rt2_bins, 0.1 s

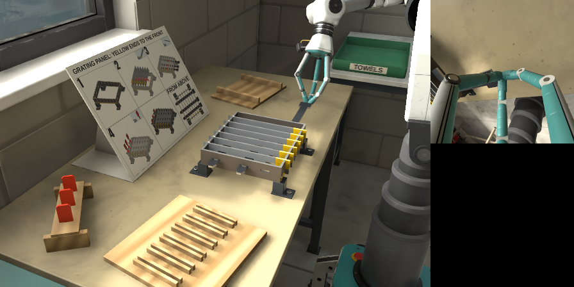R 334 -153 57, -2 50 -87, -85 -47 -25, 0, tips 0 -4 199, 4 2 199, -4 2 199. Base. Camera 76 1022 569, 38 -78 -49, -90 -44 0

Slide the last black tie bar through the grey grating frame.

0 127 130 128 128 128 128 208 128 128 128 128 128 128 128 128 128 128 128 128
